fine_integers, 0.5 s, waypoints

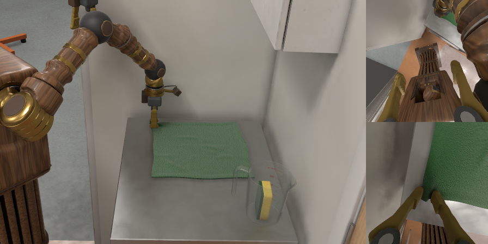R 542 -180 17, 0 0 -100, -68 -73 0, 20. L 359 -58 373, 0 1 -100, 0 -100 -1, 100. Camera -412 -1168 895, 63 56 -54, 69 -72 5
54152,-17998,1746,29221,-11511,-45,1959,35912,-5796,37298,-31352,-4,-13,10000

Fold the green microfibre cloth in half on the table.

54189,-17983,1466,29241,-11514,1,461,35956,-5800,37296,-31362,-5,-20,10000
